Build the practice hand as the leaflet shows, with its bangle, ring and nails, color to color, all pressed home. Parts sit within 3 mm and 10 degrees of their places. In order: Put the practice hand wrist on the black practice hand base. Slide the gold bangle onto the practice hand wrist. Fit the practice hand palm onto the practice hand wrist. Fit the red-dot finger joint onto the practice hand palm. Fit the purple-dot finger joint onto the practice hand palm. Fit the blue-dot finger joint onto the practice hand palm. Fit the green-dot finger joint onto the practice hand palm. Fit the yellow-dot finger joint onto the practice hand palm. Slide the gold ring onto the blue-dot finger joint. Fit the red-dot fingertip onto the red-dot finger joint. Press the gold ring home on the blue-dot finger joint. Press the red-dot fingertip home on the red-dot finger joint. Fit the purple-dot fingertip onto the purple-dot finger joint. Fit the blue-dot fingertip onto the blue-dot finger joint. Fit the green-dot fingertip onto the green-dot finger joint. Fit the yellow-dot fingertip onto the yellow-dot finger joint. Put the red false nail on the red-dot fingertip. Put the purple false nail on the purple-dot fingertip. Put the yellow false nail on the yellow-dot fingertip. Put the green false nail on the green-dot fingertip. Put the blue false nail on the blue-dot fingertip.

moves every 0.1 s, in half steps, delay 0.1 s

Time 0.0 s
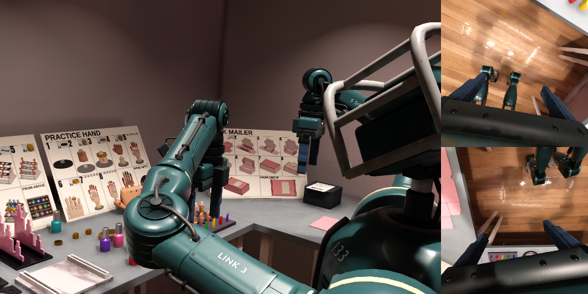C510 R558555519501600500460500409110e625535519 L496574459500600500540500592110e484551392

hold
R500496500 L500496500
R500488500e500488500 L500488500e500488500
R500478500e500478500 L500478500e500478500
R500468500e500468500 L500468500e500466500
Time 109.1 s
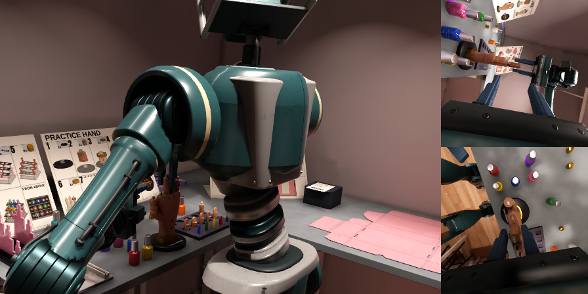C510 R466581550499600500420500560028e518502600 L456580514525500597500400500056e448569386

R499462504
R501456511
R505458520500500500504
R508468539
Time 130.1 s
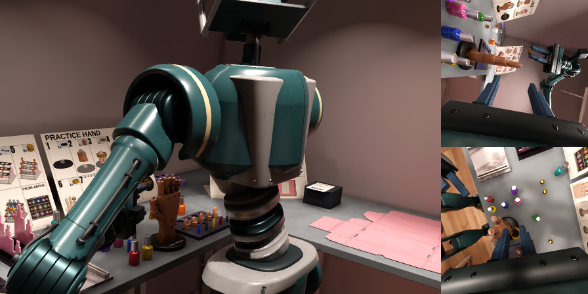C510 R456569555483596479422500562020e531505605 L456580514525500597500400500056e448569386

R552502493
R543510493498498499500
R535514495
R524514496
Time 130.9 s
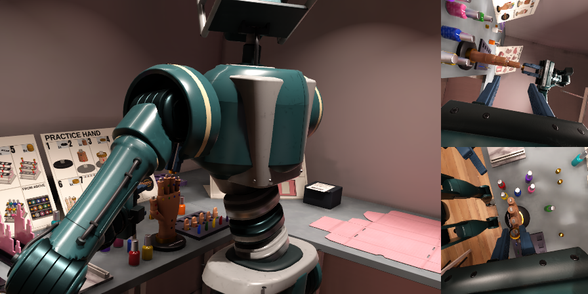C510 R469572554484596478420501560020e540508606 L456580514525500597500400500056e448569386

hold
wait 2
R498502499
R498504501
R498508501
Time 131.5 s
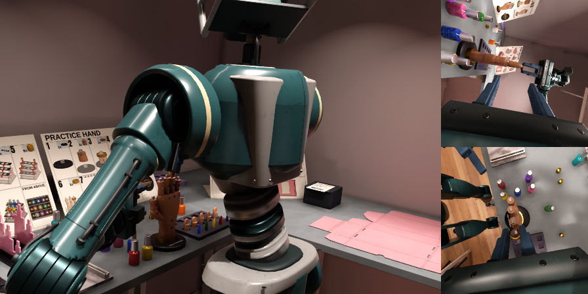C510 R469573554484596478420501560020e540508606 L456580514525500597500400500056e448569386

R499510502
R499510502
R499510502
R499510502
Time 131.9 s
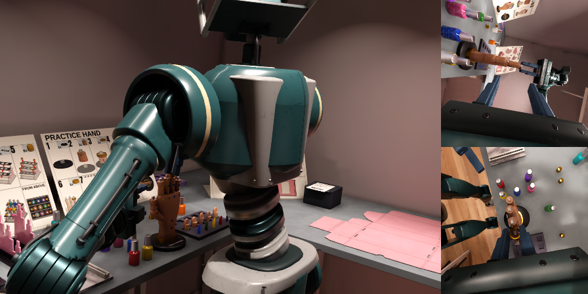C510 R469575554484596478420501560020e540509607 L456580514525500597500400500056e448569386

R499510502
hold
R499504502
hold
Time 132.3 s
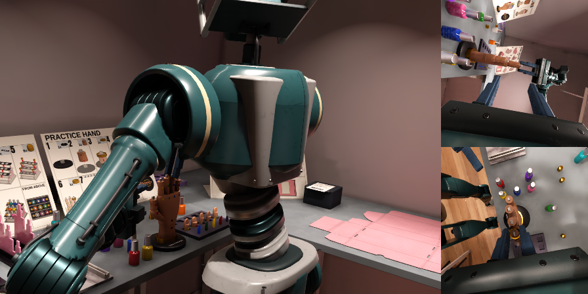C510 R469576554485596478420501560020e540509607 L456580514525500597500400500056e448569386

hold
hold
R500504500e497492497
R500508500e496494499
R500510500
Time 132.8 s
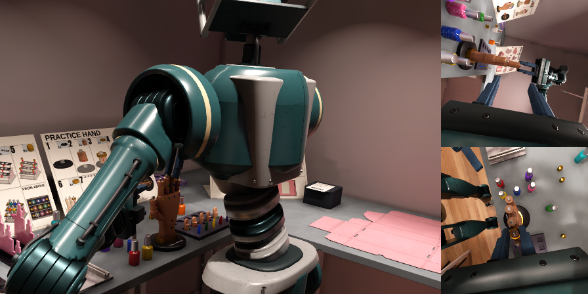C510 R469577554484596478420501560020e540509607 L456580514525500597500400500056e448569386

R499512502
R499516502
R499514502
R500512500
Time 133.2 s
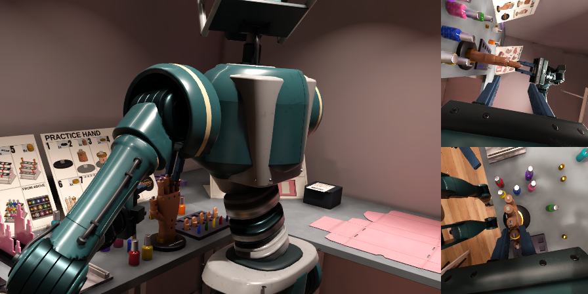C510 R469579554485596478420501560020e539510607 L456580514525500597500400500056e448569386

R500508500
hold
hold
hold
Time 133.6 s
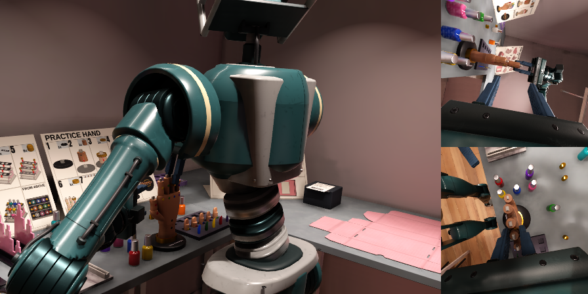C510 R469581554484596478420501560020e539510607 L456580514525500597500400500056e448569386

R500502500
R500506500
R500512500
R500514500
R499514498
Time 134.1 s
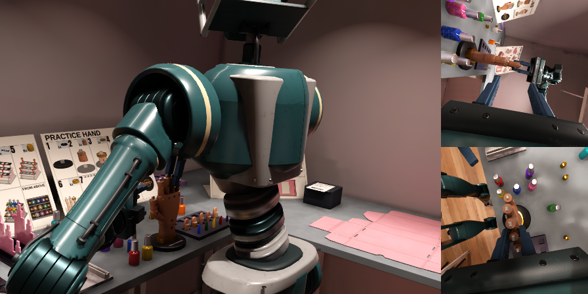C510 R469583554484596478420501560020e538511607 L456580514525500597500400500056e448569386

R499514498
R499512498
R498510499
R498508499
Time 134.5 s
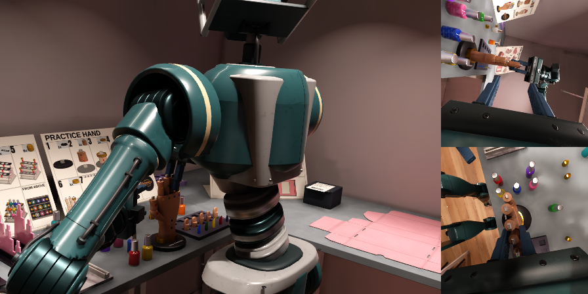C510 R469586554485596478420501560020e537513607 L456580514525500597500400500056e448569386

R500506500
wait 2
R500502500
R500504500
R500508500
R499510502
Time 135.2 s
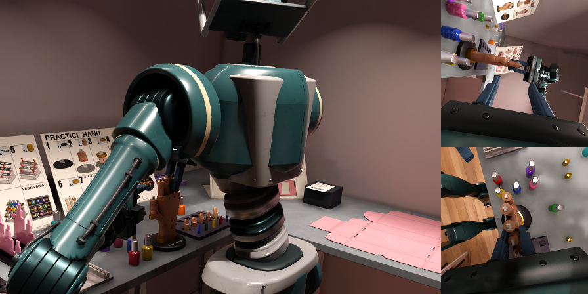C510 R469586554484596478420501560020e537513607 L456580514525500597500400500056e448569386

R499512502
R500514500
hold
hold
R500514500501500498504
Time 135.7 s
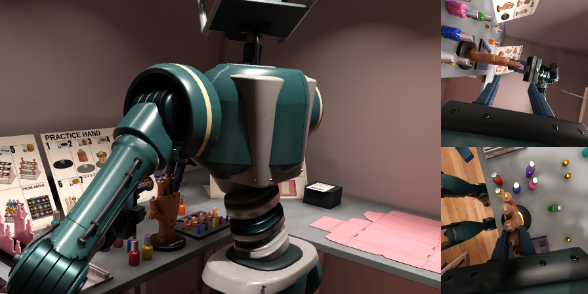C510 R469586554484596478420500560020e538513607 L456580514525500597500400500056e448569386

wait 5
R499510502
R499506502
R499502502
R499498502
R500494500
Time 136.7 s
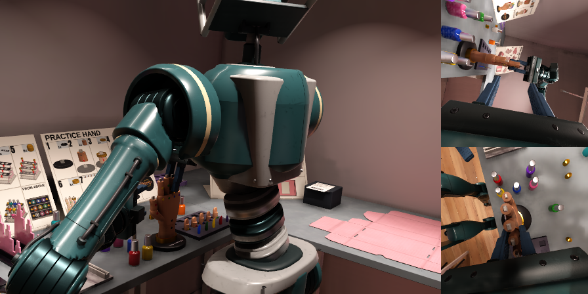C510 R469586554485596478420501559020e537513607 L456580514525500597500400500056e448569386

R500492500
hold
hold
hold
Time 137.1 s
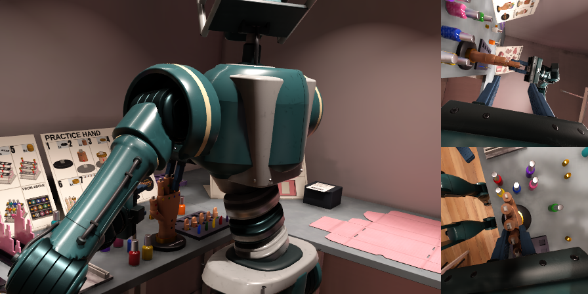C510 R469585554485596478420501560020e538513607 L456580514525500597500400500056e448569386

R500496500
R500494500
hold
R500502500
R500508500
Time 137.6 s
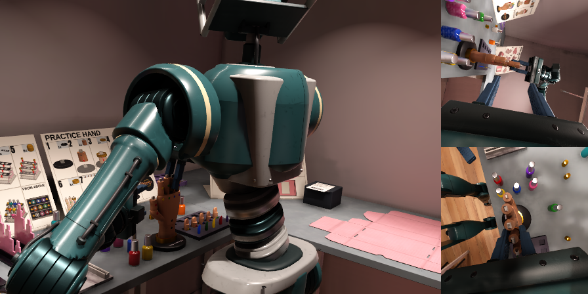C510 R469584554485596478420501560020e538512607 L456580514525500597500400500056e448569386

R501512498
R500512500
R500510500
R500510500
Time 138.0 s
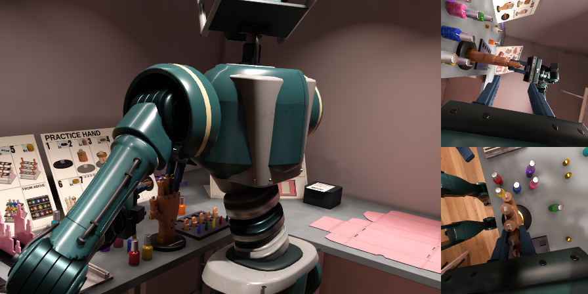C510 R469586554485596478420501560020e537513607 L456580514525500597500400500056e448569386

R500514500
R500516500
R502520501
hold
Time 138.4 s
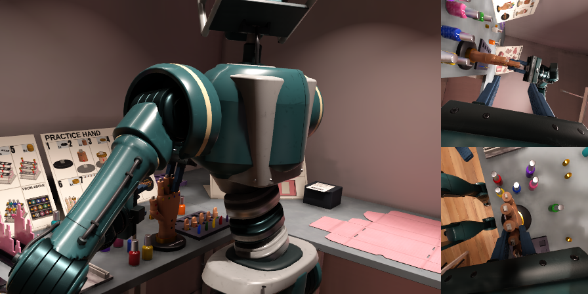C510 R469587554484596478420500559020e537514607 L456580514525500597500400500056e448569386

R502518501
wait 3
R500516500
R500514500
R500510500
R500506500
R500500500
